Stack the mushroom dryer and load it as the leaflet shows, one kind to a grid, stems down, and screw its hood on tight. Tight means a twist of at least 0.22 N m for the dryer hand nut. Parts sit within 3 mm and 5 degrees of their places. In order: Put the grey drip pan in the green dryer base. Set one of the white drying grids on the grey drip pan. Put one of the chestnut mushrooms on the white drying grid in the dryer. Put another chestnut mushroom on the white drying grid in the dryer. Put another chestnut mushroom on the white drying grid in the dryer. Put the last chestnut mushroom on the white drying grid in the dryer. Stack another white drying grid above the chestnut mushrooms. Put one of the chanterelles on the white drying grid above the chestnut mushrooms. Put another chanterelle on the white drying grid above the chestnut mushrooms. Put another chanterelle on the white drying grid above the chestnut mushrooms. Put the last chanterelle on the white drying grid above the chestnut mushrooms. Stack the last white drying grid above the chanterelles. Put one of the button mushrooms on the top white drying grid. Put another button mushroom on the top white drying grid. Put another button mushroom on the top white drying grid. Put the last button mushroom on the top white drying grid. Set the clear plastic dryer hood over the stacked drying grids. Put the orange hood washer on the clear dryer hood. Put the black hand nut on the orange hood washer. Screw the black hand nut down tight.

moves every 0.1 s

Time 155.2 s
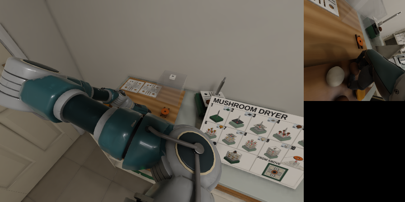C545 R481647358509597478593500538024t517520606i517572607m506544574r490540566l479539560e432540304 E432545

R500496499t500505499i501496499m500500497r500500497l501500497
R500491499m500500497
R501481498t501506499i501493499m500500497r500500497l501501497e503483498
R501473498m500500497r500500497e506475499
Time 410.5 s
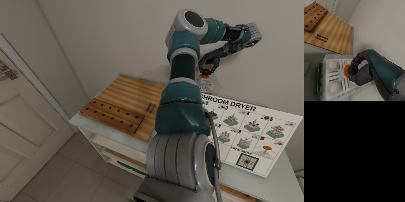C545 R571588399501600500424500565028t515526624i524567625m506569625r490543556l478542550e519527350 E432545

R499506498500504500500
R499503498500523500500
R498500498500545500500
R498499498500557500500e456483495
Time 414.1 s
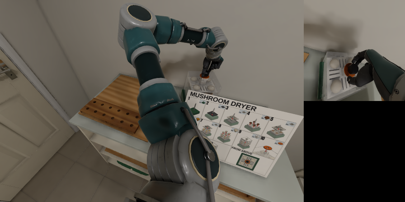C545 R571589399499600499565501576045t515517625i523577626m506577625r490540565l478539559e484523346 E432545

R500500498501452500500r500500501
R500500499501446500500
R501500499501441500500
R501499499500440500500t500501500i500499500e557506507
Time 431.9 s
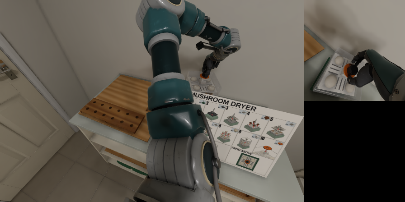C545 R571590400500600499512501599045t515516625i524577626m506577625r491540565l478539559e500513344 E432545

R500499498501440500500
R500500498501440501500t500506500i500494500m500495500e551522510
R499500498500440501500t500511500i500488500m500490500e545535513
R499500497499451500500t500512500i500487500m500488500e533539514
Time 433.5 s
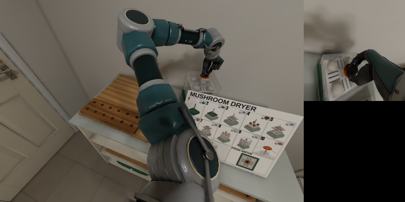C545 R571590399499600500574501567028t515525624i524568626m506569625r491540558l479539553e482526346 E432545

R500499499499543499500
R500499499500544500500i499491497r499501499l500501499
R501499498500547500500
R501499498500550500500e520538513
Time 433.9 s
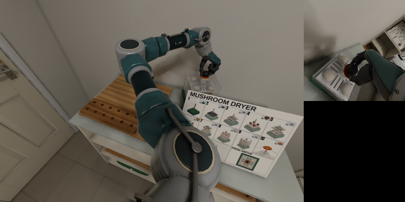C545 R572590399500600500600500503028t515525624i525567626m506568625r490541557l479541552e478545349 E432545

R501499499500555500500r500501499l500501499
R501499499500548500500t501508499i499495499m500496499l500501500
R501499498500529500500t500501500i500499500m500499500r500500501l500499500
Rt501499500i500501500m500501500r500499501l500499501
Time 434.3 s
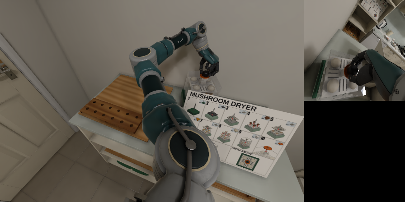C545 R572590399500600500587500451030t513523625i525568626m506569625r490542557l478541551e488553353 E432545

Rt501499500i500502500m500502500
R500499499500488501500t501499500i500503500m500502500e496495499
R500500499500466501500t500498500i500503500m500503500
R500500498501450501500t501493500i500508500m500507500r500500502l501500502
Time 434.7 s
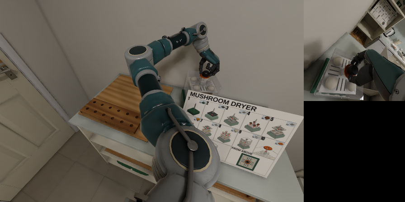C545 R571590399499600499598501478036t514521625i525572626m506572625r490541558l478540552e484551352 E432545

R499499497501447500500t501495500i499506500m500505500r500498503l501498503e476471489
R500499498501450499500r500499506l501499505
R501500498501454499500m500501500e503452491
R502500498501456499500l500500502
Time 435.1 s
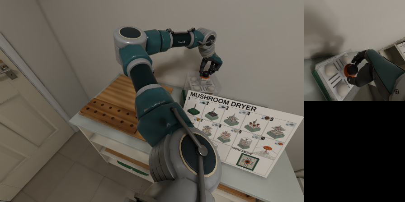C545 R572590399499600499589501545045t515517625i524577626m506577625r490540563l479539557e478536348 E432545

R501499498501457500500r500500502l500500502
R500499498500457500500r500500502
R500500498500456500500l500500502
R500500498501453500500
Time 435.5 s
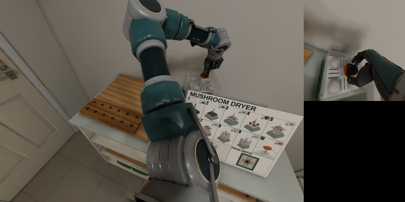C545 R571590400499600499555501584045t515517625i524577626m506577625r490540565l479539559e489518345 E432545

R500499498501447500500
R500499498501442500500e555496503
R501499498501440500500
R501500498500440500500
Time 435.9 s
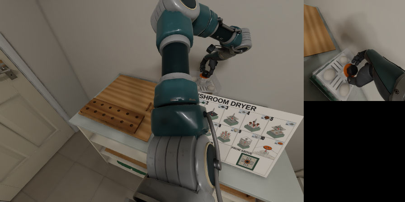C545 R571589400500600500481500598045t515517625i524577626m506577625r490540566l478539560e509514345 E432545

R500499498500440500500
R499500497500450501500e537532510
R499500497500472501500
hold
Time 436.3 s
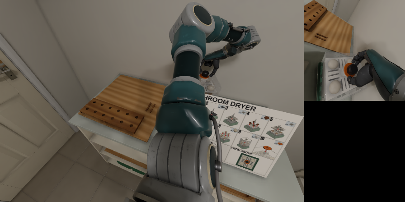C545 R571590399500600500424500565045t515517625i524577626m506577625r490540566l478539560e522524348 E432545

hold
hold
hold
R499501499t500503500i500497500m500498500
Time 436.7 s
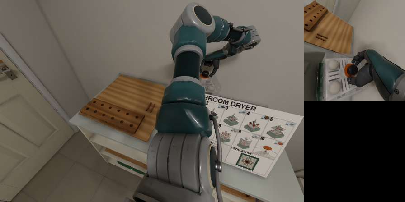C545 R571590399500600500424500565045t515517625i524577626m506577625r490540566l478539560e523524348 E432545

R499501498t500508500i500491500m500492500
Rt500512500i500487500m500488500
R499499498500503500500t500512500i500493500m500488500
R499499499500522499500t500501499m500499499
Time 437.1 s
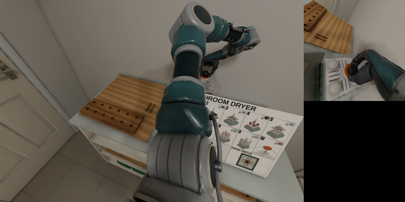C545 R571590399500600500427500568030t515524625i524568626m507569627r490540566l478539560e522523348 E432545

R500500499500544499500t500506498i499496498m500498498l501500499
R499499498500557499500t501512497i499493498m499495497r500500497l501500497
R499499498500560500500t502515496i499492497m499492497e453487495
R500499499499560500500i499492498r500500497l501500497
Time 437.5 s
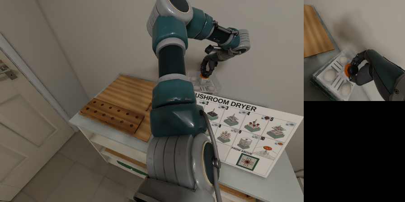C545 R571590399500600500497500600028t514525624i524567625m506570625r490540563l479539557e506517346 E432545

R500499499499558500500i498491498m500491497r500500497l501501497
R500499498500553499500e455513499
R501499498500548499500r500500497l500500498
R501499498499545499500r500501497l500500498
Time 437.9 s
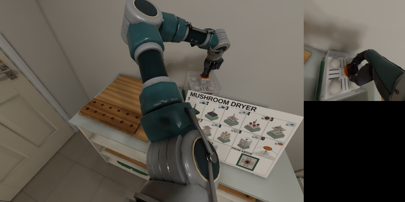C545 R571590399499600500564500577028t515525624i524568626m506570625r490540560l479539554e487520345 E432545

R501498498499543499500
R501498498499543499500
R501498498499544500500r499501498l500501499
R501498497500546500500
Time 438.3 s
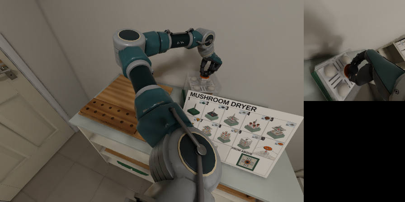C545 R571590399500600499596500527028t516525624i524568626m506569625r490541557l479540552e477538348 E432545

R501498497500548500500
R501498498500553500500r500501499l500501499e527533513
R501498498500554500500t500510498i499493498m500494498
R501498497500538500500t500504499i500498499m500498499
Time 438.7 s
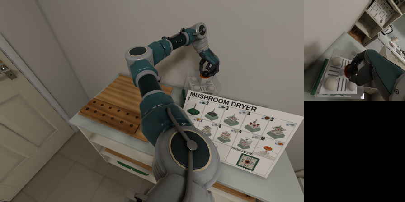C545 R572590399500600500594500465029t516525624i524568626m506569625r490542556l478541551e485552352 E432545

R501498497500517500500t501500500i500501500m500501500r500499500l500499501
Rt501500500i500502500m500502500
R500499498501495501500t501499500i500503500m500503500
R500500499500475501500t500499500i500503500m500503500e484492495
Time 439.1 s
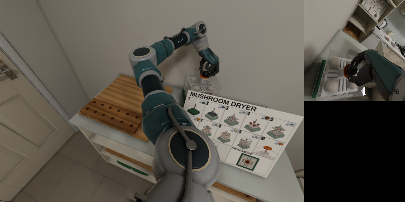C545 R572590399500600500590500456034t516522624i524570625m507572625r490541557l478540552e488553353 E432545

R500500499500455501500t499495500i500507500m500506500r500500502l501500501
R499499498500447500500t499493500i500507500r500500504l500500503
R499499497501449500500t499495500r500499503l501499503
R500500498501452500500t499499500i500501500r500499505l501498503e498454490
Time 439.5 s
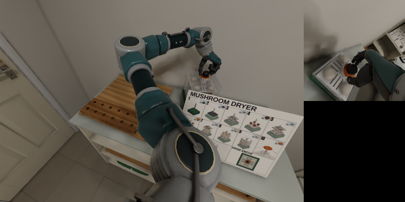C545 R572590399499600499597501524046t515516624i524577626m507577625r490540560l478540555e478542349 E432545

R501500499501454500500r500500504l501498503
R501500498501456500500r500500504
R500500498501458499500l500500502
R500500498501458499500r500500502
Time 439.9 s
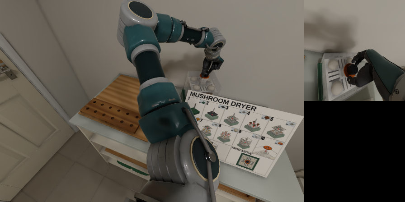C545 R571590399500600500566500575045t515517624i524577626m507577625r490540565l479538558e484521345 E432545

R500500498500456500500
R501499498500451500500l500501501
R501499498500445500500
R500499498501441500500e556500504
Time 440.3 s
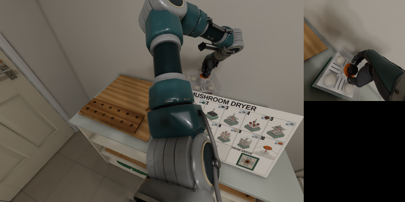C545 R571590399500600499512501599045t515517624i524577626m507577625r490540566l478539559e501513344 E432545

R500500498501440500500t500502500i500497500m500498500
R500500498501440501500t500508500i500491500m500492500
R500500498500443501500t500512500i500487500m500488500e544535512
R499500497499461500500t500512500i500492500m500488500
